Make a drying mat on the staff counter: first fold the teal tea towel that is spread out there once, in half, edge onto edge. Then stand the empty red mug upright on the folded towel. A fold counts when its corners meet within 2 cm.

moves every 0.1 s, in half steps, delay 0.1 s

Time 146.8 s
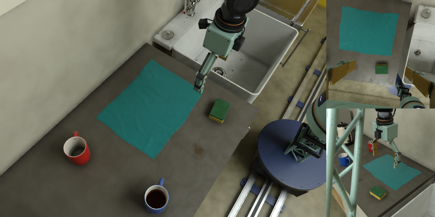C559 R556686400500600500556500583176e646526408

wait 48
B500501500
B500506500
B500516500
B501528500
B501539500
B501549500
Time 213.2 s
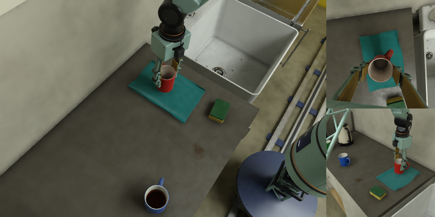C559 R517719420499600498578502563075e588543395

R499526499
R499510499
hold
hold
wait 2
R500500500500500500528
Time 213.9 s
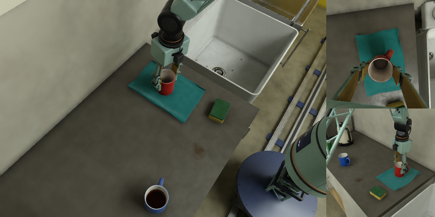C559 R517725420500600500578500563075e585546395

hold
hold
hold
hold
hold
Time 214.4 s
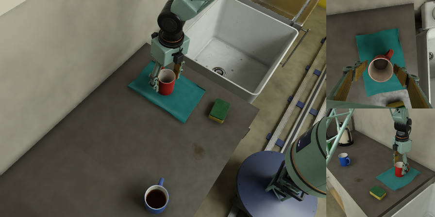C559 R517725420500600500578500563103e584546395

R500490500
R500472500
R500448500
R500428500
R501414499
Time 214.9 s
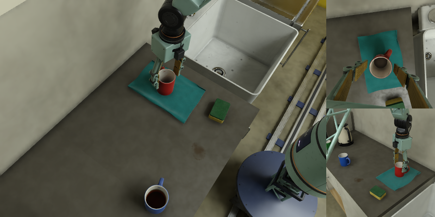C559 R517717420500600500578500563103e587543394

R506402497
R516412488
R536430476
R543454471
R539472473
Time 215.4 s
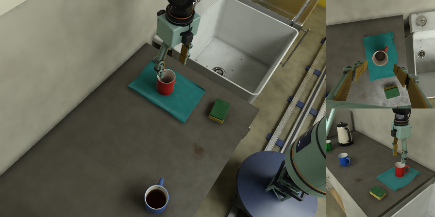C559 R522696417499600500578500563103e601530388

R525486482
hold
hold
hold
R500500500
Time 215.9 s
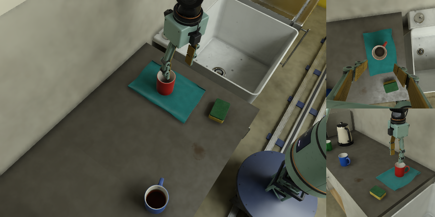C559 R527694414500600500578500563103e606526385

hold
hold
hold
hold
hold
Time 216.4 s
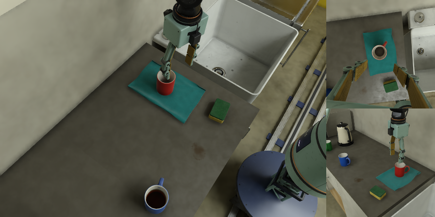C559 R527693414500600500578500563103e606526386

hold
hold
hold
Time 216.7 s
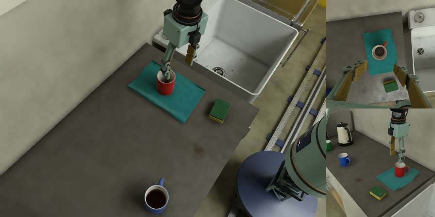C559 R527693414500600500578500563103e606526386

hold
hold
hold
hold
hold
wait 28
done
